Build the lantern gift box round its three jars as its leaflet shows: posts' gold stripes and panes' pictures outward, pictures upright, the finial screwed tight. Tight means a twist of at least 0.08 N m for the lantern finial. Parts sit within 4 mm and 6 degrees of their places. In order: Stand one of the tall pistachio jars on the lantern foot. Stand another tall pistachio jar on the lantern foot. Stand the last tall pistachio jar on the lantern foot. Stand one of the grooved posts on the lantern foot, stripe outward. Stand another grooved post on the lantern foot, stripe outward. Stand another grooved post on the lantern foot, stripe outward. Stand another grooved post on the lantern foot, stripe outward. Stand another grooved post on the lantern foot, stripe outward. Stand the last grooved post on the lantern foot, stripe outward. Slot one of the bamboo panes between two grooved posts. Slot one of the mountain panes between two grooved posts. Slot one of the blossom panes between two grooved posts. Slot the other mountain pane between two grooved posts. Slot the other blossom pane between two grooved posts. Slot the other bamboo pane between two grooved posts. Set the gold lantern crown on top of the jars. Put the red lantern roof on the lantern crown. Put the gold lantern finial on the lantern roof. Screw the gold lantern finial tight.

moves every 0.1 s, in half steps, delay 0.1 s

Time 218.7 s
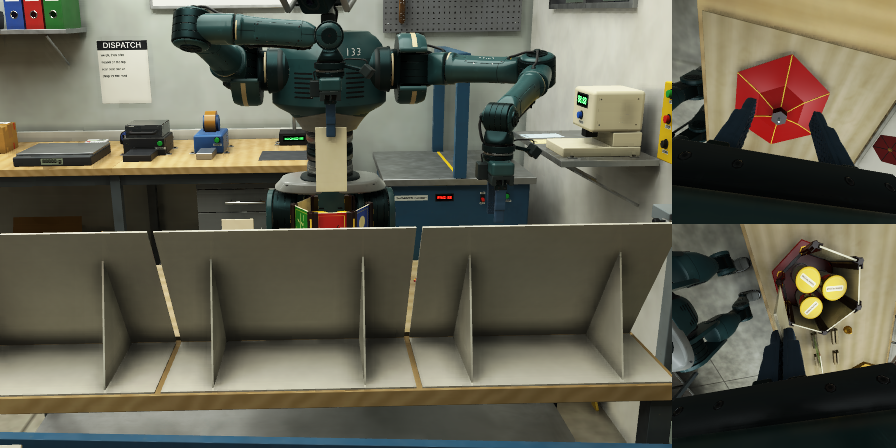C517 R498570661500600500502500400002e424510666 L589612640500600501501501400063e623538703

R499516499
R500518500
hold
R500504500
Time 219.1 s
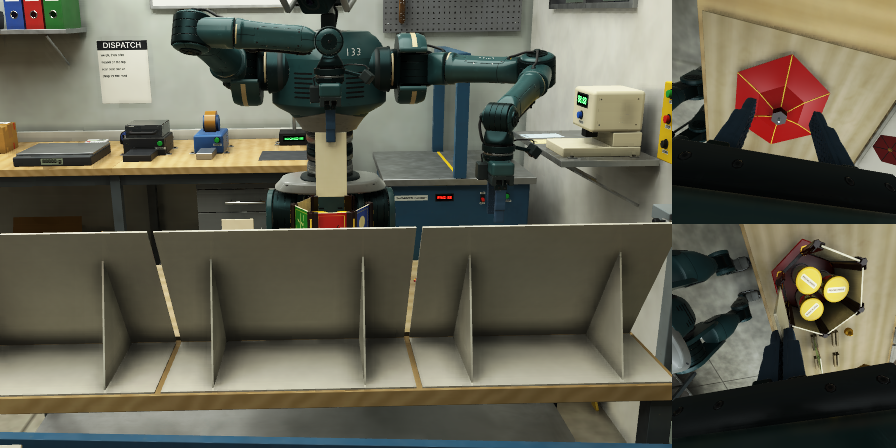C517 R498573661500600500502500400002e424512666 L589612640500600501501501400063e623538703

hold
hold
R499530501
R499562501
R500580500
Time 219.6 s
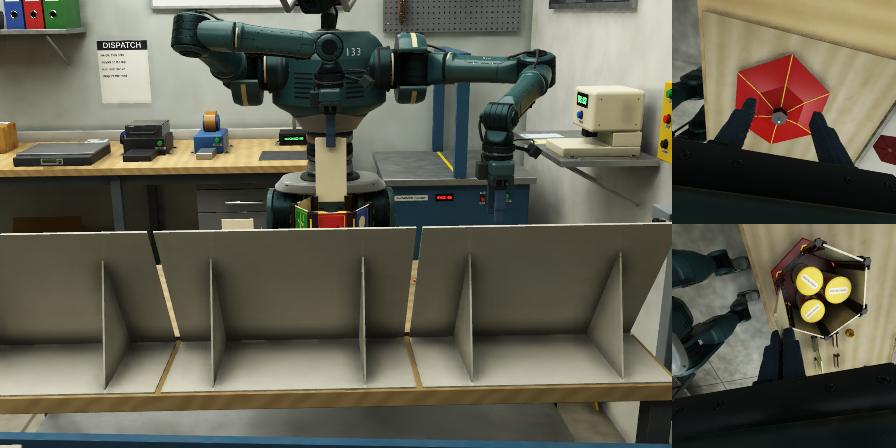C517 R498578661499600500502500400002e424513665 L589612640500600501501501400063e623538703

R500584500
R500588500
R500586500e508536490
R500576500
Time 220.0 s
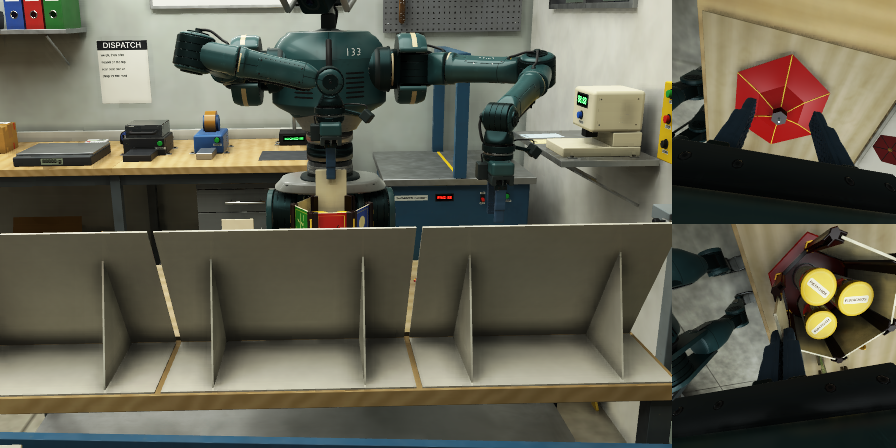C517 R498598661499600500503501400002e426524662 L589612640500600501501501400063e623538703

R500566500
R499548501
R500530500
R500514500
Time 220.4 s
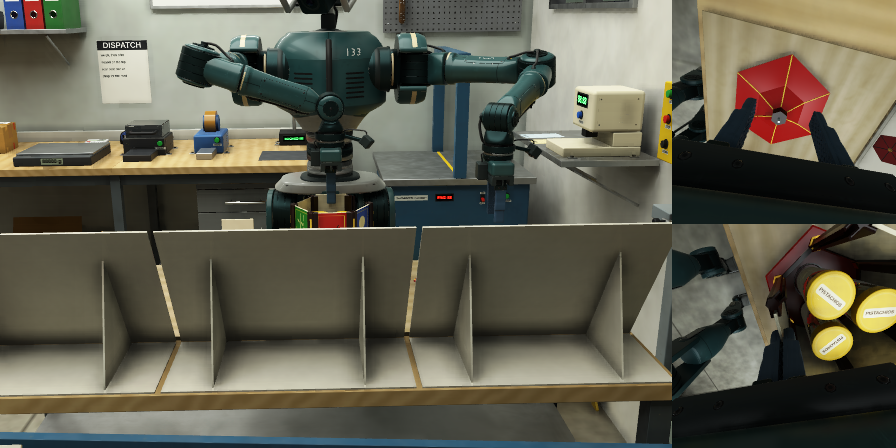C517 R498609662499600500503500400002e427529661 L589612640500600501501501400063e623538703

hold
hold
hold
R500504500501500499526
hold
